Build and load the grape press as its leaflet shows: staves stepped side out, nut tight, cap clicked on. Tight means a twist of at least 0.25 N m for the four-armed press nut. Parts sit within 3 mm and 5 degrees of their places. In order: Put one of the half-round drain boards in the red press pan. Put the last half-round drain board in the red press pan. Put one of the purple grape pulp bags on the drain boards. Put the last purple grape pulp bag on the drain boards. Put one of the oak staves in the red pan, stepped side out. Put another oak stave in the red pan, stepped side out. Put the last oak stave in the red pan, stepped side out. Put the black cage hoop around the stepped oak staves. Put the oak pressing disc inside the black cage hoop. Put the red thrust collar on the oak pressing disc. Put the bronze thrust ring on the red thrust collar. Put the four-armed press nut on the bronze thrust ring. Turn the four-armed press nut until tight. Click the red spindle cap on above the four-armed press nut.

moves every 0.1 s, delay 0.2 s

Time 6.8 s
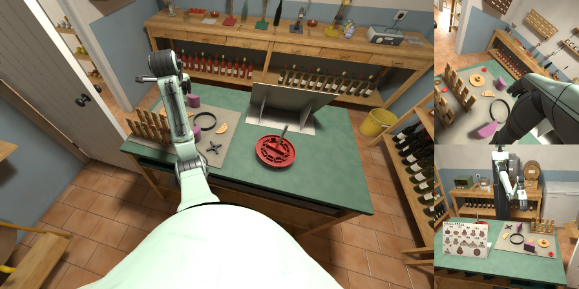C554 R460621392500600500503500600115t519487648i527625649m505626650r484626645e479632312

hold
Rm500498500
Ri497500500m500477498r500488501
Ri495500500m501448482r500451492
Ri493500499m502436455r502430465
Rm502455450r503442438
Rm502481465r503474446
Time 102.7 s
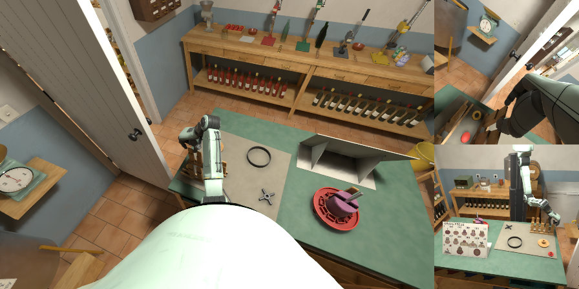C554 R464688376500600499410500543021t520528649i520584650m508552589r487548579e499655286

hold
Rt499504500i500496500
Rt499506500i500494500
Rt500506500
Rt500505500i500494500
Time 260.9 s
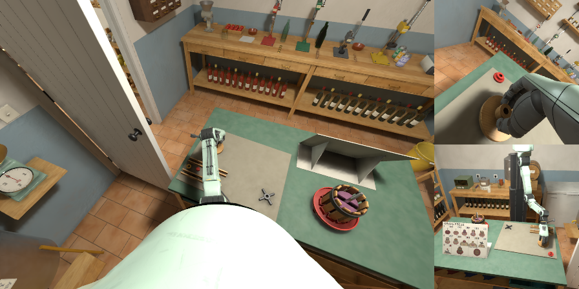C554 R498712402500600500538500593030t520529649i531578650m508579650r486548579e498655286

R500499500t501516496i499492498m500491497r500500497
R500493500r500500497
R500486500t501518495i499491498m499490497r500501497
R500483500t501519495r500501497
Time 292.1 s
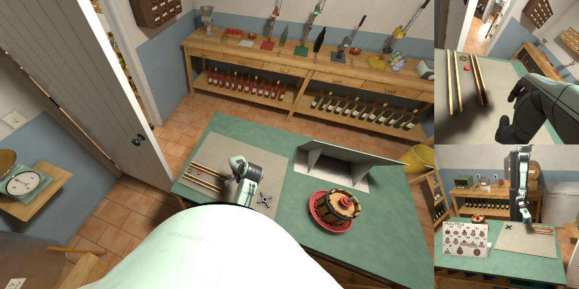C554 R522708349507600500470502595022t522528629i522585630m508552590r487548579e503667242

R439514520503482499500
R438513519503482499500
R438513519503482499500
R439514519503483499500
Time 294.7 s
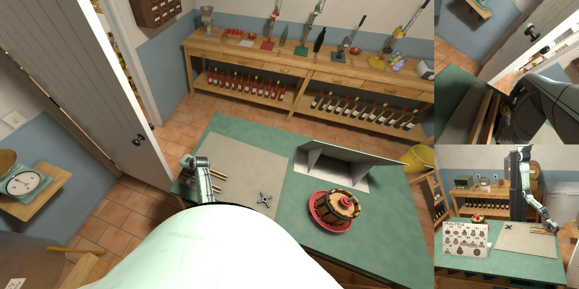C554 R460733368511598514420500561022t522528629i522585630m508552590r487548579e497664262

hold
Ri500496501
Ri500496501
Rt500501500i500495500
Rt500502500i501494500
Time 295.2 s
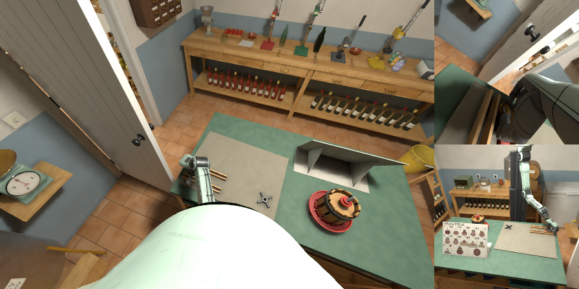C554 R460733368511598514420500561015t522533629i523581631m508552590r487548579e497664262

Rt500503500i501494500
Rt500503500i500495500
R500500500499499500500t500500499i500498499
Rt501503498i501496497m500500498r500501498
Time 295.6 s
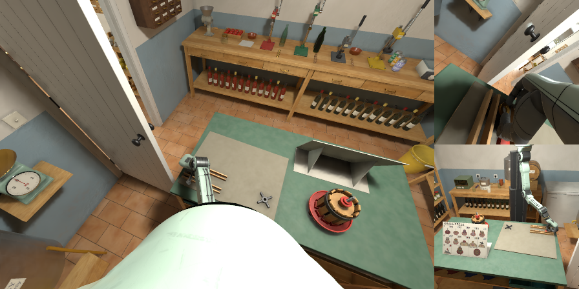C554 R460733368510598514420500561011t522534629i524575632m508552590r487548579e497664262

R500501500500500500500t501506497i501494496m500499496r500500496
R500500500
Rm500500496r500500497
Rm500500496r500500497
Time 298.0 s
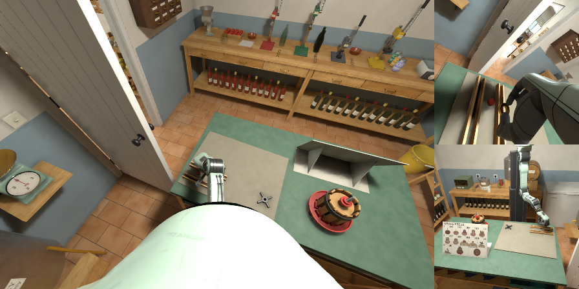C554 R486714357513599511440499580011t523535629i524575631m508554575r486552568e501667246

R557481480499517499500
R557483481499517499500
R558484482499517499500
R559485482499517499500
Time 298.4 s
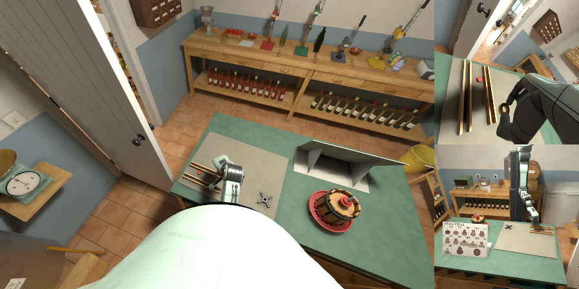C554 R510704348514599507462499593011t523535629i524575631m508554575r486552568e501667237

R559486483499517499500
R559487483499517499500
R560487483499517499500
R560487483499517499500
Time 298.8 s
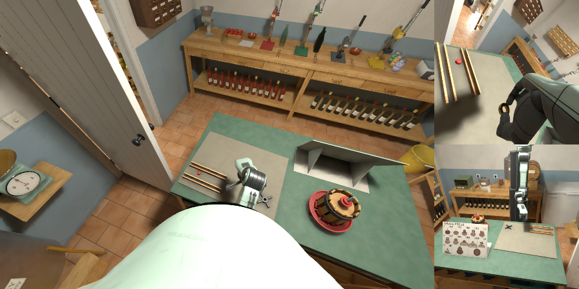C554 R536698340515599503487499599011t523535629i524575631m508554575r486552568e500667235

R560486483499517499500
R560485482499517499500
R560485482499517499500
R560485482499518500500
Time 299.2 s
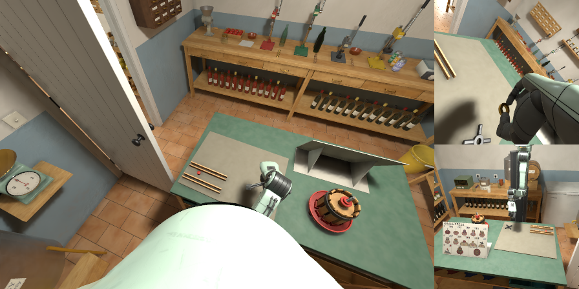C554 R562692332515599499513499599011t523535629i524575631m508554575r486552568e503667240

R559484482499517500500
R559483482499517499500
R560484481499517499500
R560485482499517499500
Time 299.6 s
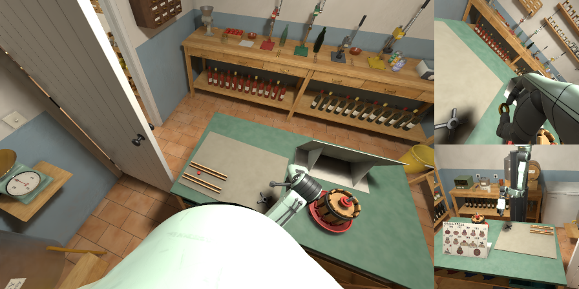C554 R588685324513599495538500593011t523535629i524575631m508554575r486552568e512666248

R560485482499517499500
R560485482500517499500
R560486482500517500500
R559488482500517500500
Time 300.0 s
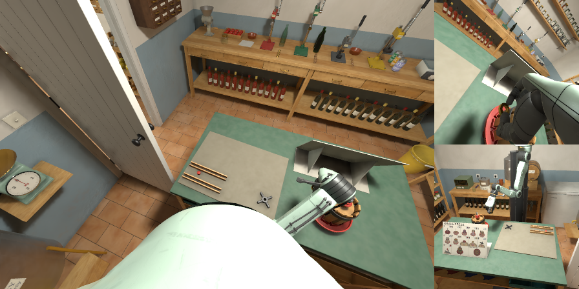C554 R614679315511599491560501580011t523535629i524575631m508554575r486552568e527663254

R558489483500516499500
R550493485499514499500
R539497489499511499500t499506497
R523504494500507498500
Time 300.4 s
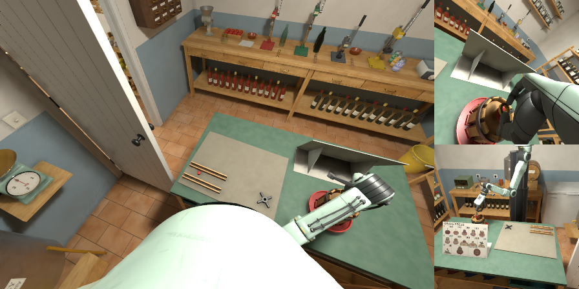C554 R639674307507599489578501563011t523535629i524575631m508554575r486552568e543656258

R510509497
R503507499
R500502500
hold
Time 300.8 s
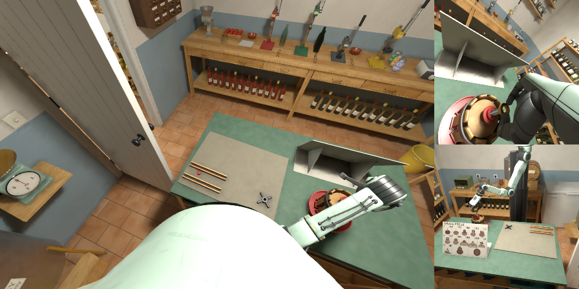C554 R648676305507599488583501556011t522535629i524575631m508554575r486552568e549653259

hold
hold
hold
hold
R500503502
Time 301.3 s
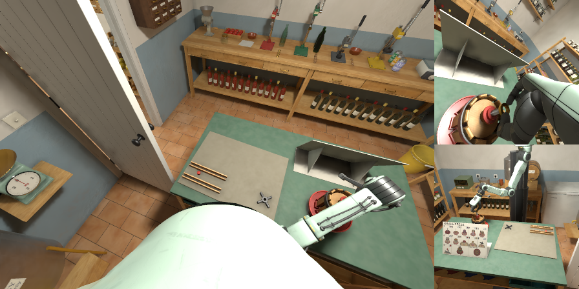C554 R648677305507599488583501556011t522535629i524575631m508554575r486552568e549653259

R501507503499500500500
R501510502
R500510501
R500512499
R500513499
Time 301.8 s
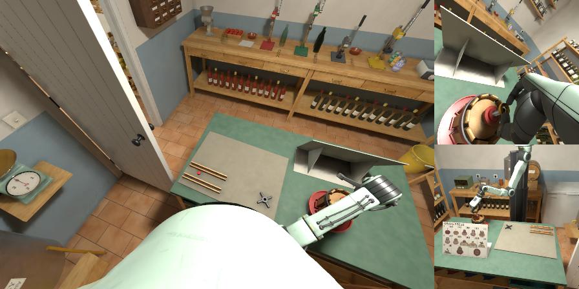C554 R648679306507599487583501556011t522535629i524575631m508554575r486552568e548653260

R500508500
hold
hold
hold
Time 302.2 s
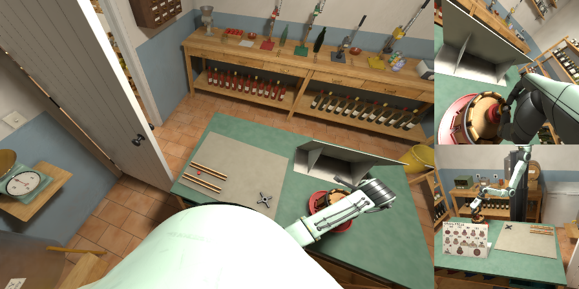C554 R648684305507599487583501556011t522535629i523575631m508554575r486552568e547654259

Rt500503499i501497499
Rt500501500i500499500
Rt500499500i500501500
hold
Rt500498500i500502500m500500501r500500501
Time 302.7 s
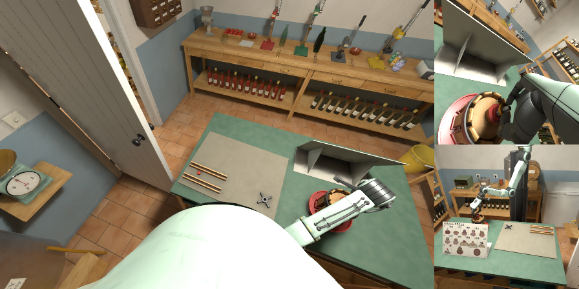C554 R648684306507599487583501556011t521535629i524575631m508554575r486552568e547654259

Rt500495500i499506500m500499506r500498505
Rt501492500i499509499m500498509r501497508
Rt500490500i498510499m500498509r501497508
Rt500494500i499507500m500500507r500499506
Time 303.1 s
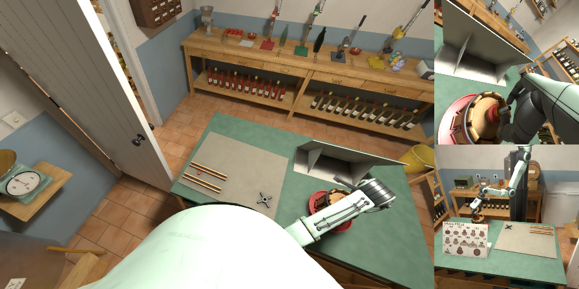C554 R648684305507599487583501556015t521532629i523578631m508553577r486551569e547654259

Rm500501505r500500504
hold
hold
R500495500m500500501
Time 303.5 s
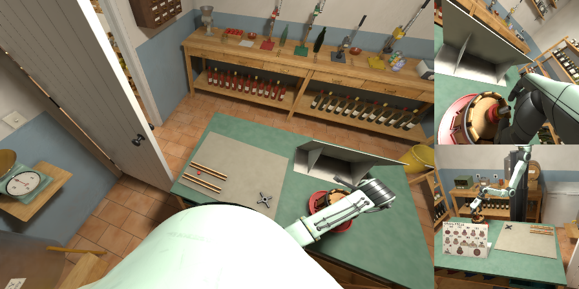C554 R648684305507599487583501556028t522523629i522588631m508552588r487548578e547654259

R500486500
R497481501
R493483503500499500500
R482492506501497500500
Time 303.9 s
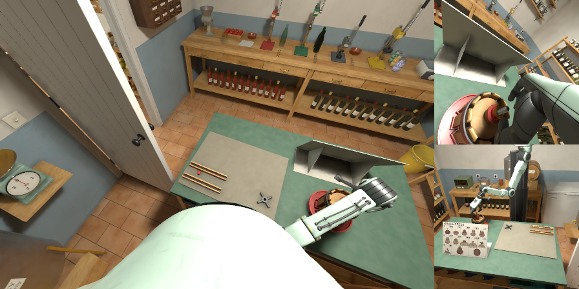C554 R648681305507599487583501556028t522523629i522589631m508553589r487548579e548654259

R469506510501494501500
R457518513502491502500
R449525514502490502500
R445530512502489502500
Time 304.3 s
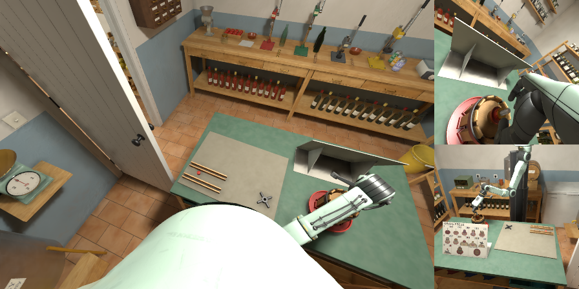C554 R640678308508599489580500560028t522523629i522589631m508553590r487548579e543656259

R444533509502489503500
R445535506503489503500
R446537506503489503500
R446537507502490503500
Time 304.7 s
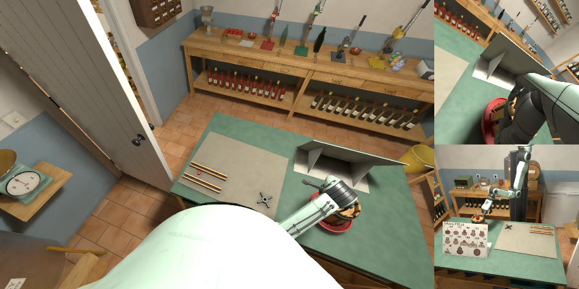C554 R617691314507599493569501572028t522523629i522589631m508552590r487548579e526663252

R446536508502490503500
R446534509502489503500
R445533508502489503500
R449531507502490503500
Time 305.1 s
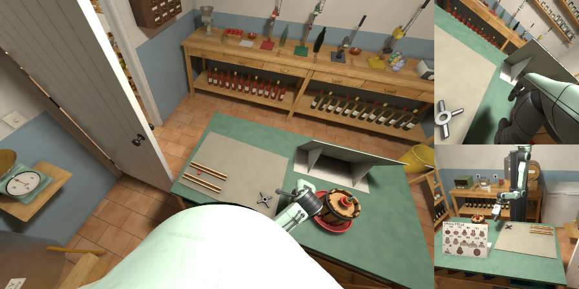C554 R593707317504600497557500582028t522523629i522589631m508552590r487548579e508667243

R457530506502492503500
R472526504501494502500
R487521502
R497514501
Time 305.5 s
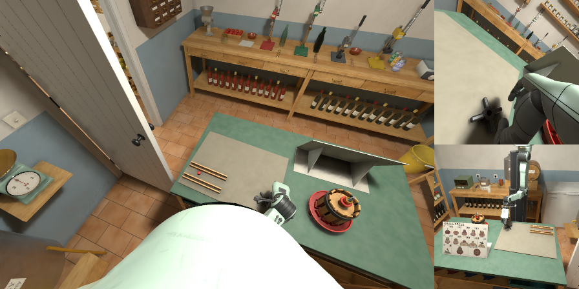C554 R571721320501600499544500590028t522523629i522589631m508552590r487548579e497667235

R500506501501500501500
hold
hold
hold
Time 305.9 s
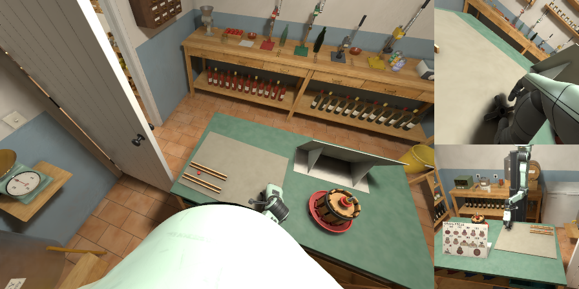C554 R567727321500600500541500591028t522523629i522589631m508552590r487548579e495667233

hold
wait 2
R500508500
R500515499
R500517499
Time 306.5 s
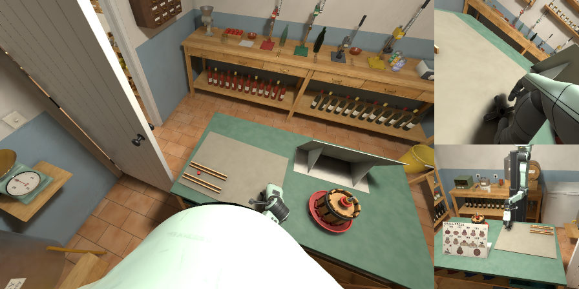C554 R567727321500600500541500591028t522523629i522589631m508552590r487548579e496667233

R500515500
R500509500
hold
hold
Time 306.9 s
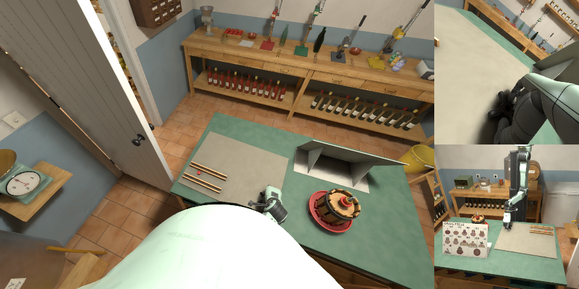C554 R567734321500600500541500591028t522523629i522589631m508552590r487548579e496667234

Rt500501500i500498500
Rt501504500i501495500
Rt501504500i501495500
Rt501505500i501495500
Rt500504500i500495500
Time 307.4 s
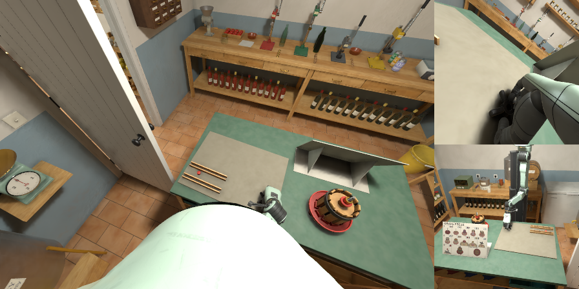C554 R567734321500600500541500591026t522524629i522586631m508552590r487548579e496667234

Ri500495500
Rt500503500i501495500
Rt500503500i500500499
Rt500499499i500499499
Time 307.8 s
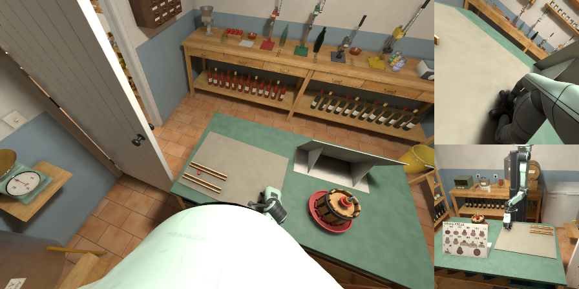C554 R567734321500600500541500591018t522530629i523580631m508552590r487548579e496667234

Rt500502498i500496498m500500499r500500499
Rt500505498i501492498m500500496r500500496
Rt501508498i502491497
Rm500500496r500500496
Rt501509497i502491496m500500496r500500497
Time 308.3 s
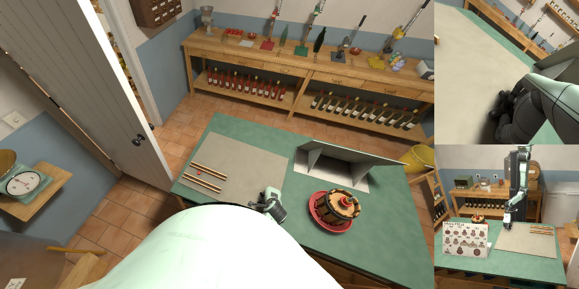C554 R567735321500600500541500591015t522531628i523578630m508553588r487549578e496667234

Ri501491497m500500496r500500497
Rm500500496r500501497
Rm500500496r500501497
R500499501
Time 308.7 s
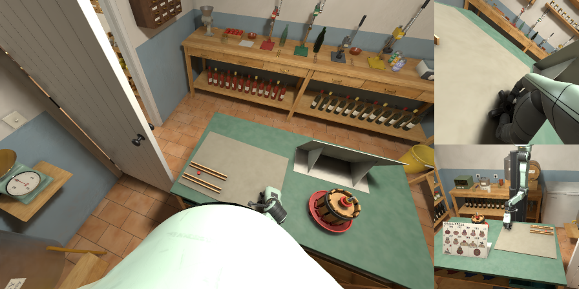C554 R567735321500600500541500591014t523533629i524578630m508553582r487549573e496667234

R500493501m500500497r500501497
R500486500
R500483500t500507497i502489495m500501498r500501498
R500484500
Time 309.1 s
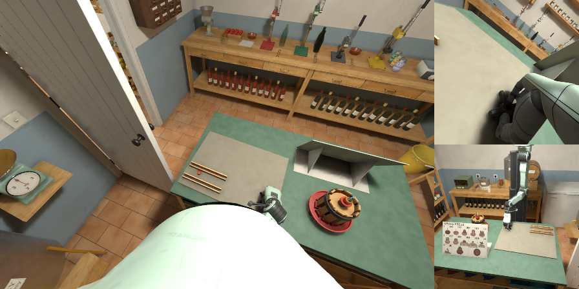C554 R567733321500600500541500591014t523533629i523578631m508553578r487550570e496667234

R500490500
hold
hold
R506494499
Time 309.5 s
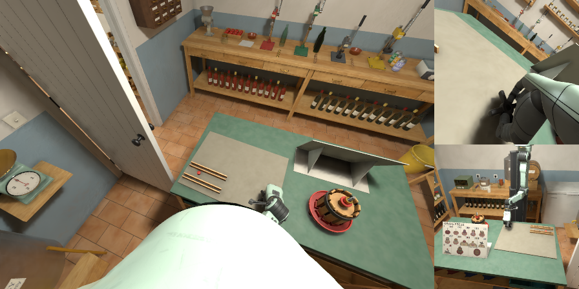C554 R567727321500600500541500591014t523533629i523578631m508554576r487551568e496667233

R514487497
R524479496
R532473495500501500500
R541468494
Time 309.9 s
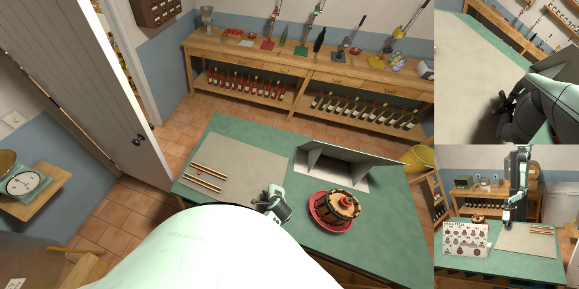C554 R570725320500600500541500591014t523533629i523578631m508554576r487551568e497667235

R545464493
R547463492
R548463492500500499500
R548463492
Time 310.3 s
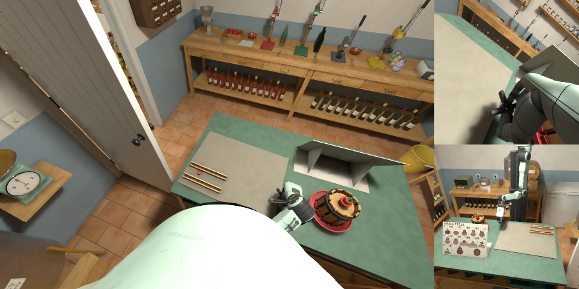C554 R587712318500600501542499591014t523533629i523578631m508554576r487551568e507667242

R547462492
R546462493
R545461494500501499500
R546462493
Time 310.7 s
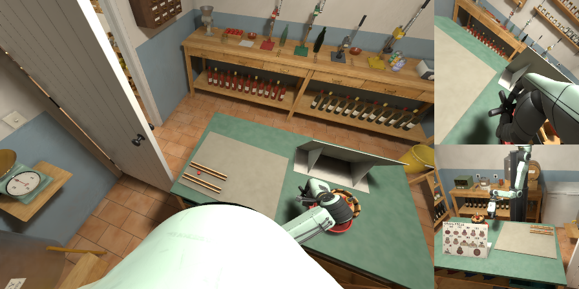C554 R608696314501600501542499591014t523533629i523578631m508554576r487551568e525664249

R548465492
R549471490
R548478489
R540488489
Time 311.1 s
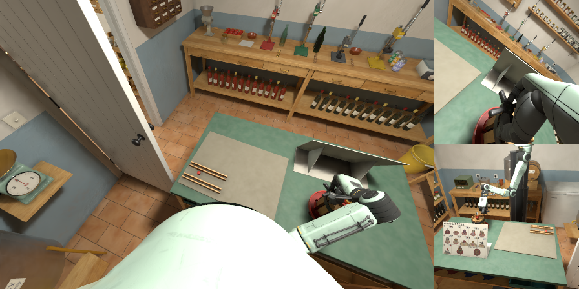C554 R629680311501600501543499590014t523533629i523578631m508554576r487551568e545656254

R530496492
R516505496
R506509498
R500507499
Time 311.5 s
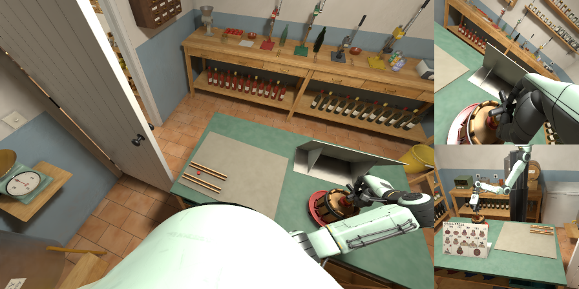C554 R646674307501600501543499590014t523533629i523578631m508554576r487551568e560647255

hold
hold
hold
hold
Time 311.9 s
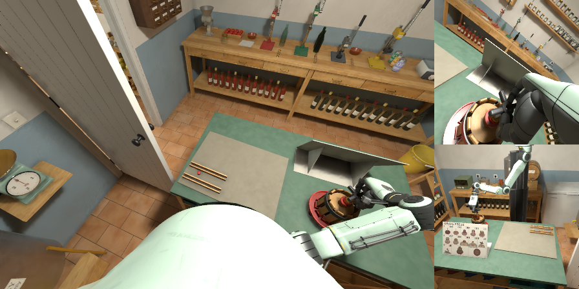C554 R648677306501600501543499590014t523533629i523578631m508554576r487551568e560647254

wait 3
R499502500500501501500
R499505500500501502500
R499506500
R500505500
